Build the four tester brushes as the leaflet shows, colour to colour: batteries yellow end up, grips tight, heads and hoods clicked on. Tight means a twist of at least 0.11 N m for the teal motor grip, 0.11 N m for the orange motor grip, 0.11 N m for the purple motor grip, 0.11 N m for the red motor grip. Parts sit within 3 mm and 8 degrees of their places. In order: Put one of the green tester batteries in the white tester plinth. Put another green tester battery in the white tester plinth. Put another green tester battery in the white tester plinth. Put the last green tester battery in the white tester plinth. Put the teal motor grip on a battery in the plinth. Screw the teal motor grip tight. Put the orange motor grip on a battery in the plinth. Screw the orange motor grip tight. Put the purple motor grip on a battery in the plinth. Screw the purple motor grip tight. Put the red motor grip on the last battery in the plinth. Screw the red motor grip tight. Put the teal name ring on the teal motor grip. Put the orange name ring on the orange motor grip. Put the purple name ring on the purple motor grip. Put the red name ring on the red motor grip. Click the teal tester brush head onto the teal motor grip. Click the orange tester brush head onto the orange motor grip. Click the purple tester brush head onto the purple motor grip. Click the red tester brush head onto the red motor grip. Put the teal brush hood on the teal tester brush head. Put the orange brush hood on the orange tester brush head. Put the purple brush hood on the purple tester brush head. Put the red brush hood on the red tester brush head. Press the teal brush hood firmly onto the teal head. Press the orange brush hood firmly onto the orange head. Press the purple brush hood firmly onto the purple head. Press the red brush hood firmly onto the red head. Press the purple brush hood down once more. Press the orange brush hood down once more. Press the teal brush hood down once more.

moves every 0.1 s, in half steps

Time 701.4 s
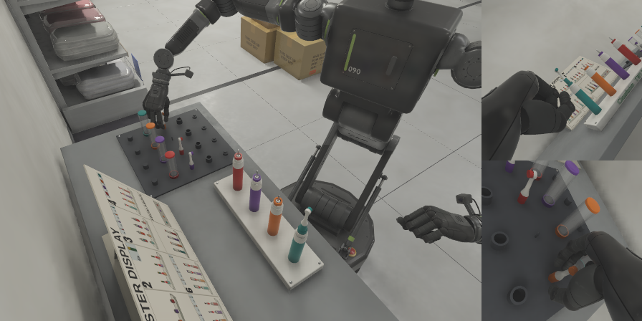C546 R430679468500600499470500405027t515526624i524568625m506568626r490540566l479539559e488591531 L596657341422561489562577484000t535435602i521458564m506460564r490462559l478463555e707603365

hold
hold
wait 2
Rt500503500i500498501m500496500
R500498497t500505500i500496501m500494500
Rt500505500i500495500m500494500
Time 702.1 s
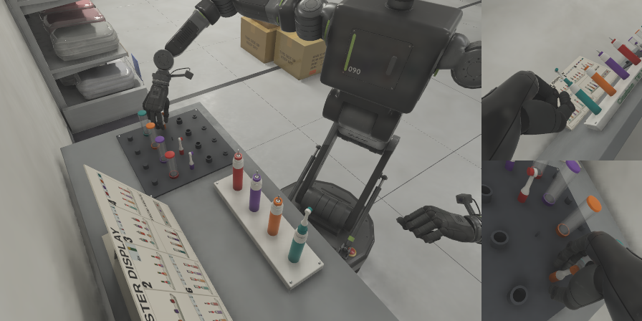C546 R430680468500600500470500405022t515529624i524566626m506565626r490540566l479539559e488591530 L596657341422561489562577484000t535435602i521458564m506460564r490462559l478463555e707603365

Rt500505500i500493500m500494500
Rt500504500i500493500m500494500
Rt500504500i500494500m500494500
Rt500504500i500493499m500494499
Rt500501499i500497499m500498499
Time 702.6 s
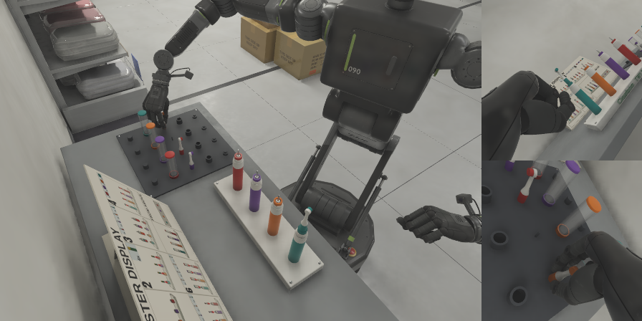C546 R430680467500600499470499405009t515534625i524558626m506557626r490540566l479539559e488591530 L596657341422561489562577484000t535435602i521458564m506460564r490462559l478463555e707603365

Rt501507498i499496499m500497498r500500499l500500499
Rt501513496i498495498m500494497r500500497l501500497
Ri498494498
Rt501510497i499495498m500495498r500500497l501501497
Rr500500497
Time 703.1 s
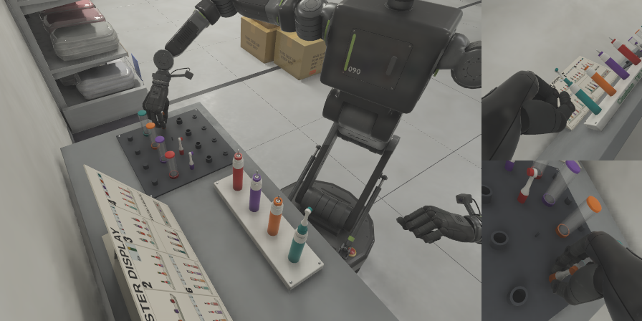C546 R430680467500600499470500405007t514535624i524557626m507557626r490540563l479539556e488591530 L596657341422561489562577484000t535435602i521458564m506460564r490462559l478463555e707603365

Rt502509497r500500497l500500498
Rr500500497l500500498
hold
R502496499r500501497l500501498
R502492499
